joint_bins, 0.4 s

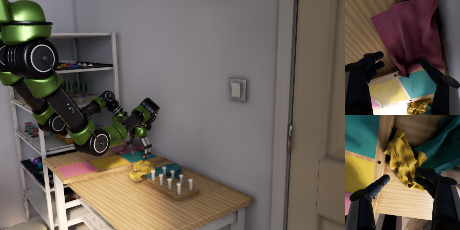R joints -18 28 79 41 -103 101, 582 16 869, 0 0 -100, 31 -95 0, 54, tips 0 -36 145, 12 35 146, -12 35 146. L joints 16 27 80 -150 79 -48, 664 332 861, 0 0 -100, 84 -55 0, 79, tips 0 49 146, 12 -48 147, -12 -48 147. Torso joints 600. Base. Camera -204 -1303 1383, 59 78 -21, 80 -60 -3

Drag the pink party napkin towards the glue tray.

128 126 119 127 118 98 110 128 128 128 128 128 128 128 128 128 130 131 112 126 114 125 161 128 128 128 128 128 128 128 128 128 128 128 128 128
